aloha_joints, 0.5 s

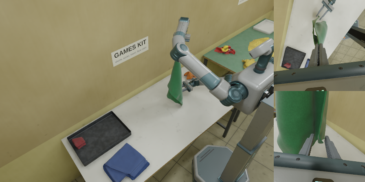R joints 35 9 -42 41 130 -55 -114, 690 53 134, 26 96 -11, 97 -26 0, 40. L joints 121 19 -102 76 116 -103 0, 638 120 658, -4 12 -99, -82 -57 -3, 3. Torso joints 946. Base. Camera -313 1220 1625, 59 -40 -70, -61 -79 -6
[2.111, 0.328, -1.782, 1.332, 2.032, -1.792, 0.008, 0.02, 0.604, 0.149, -0.725, 0.708, 2.262, -0.967, -1.994, 0.31, 0.946, 0.000, 0.000, 0.000]

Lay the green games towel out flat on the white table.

[2.111, 0.328, -1.781, 1.332, 2.032, -1.792, 0.006, 0.00, 0.602, 0.150, -0.728, 0.717, 2.260, -0.959, -1.989, 0.31, 0.946, 0.000, 0.000, 0.000]
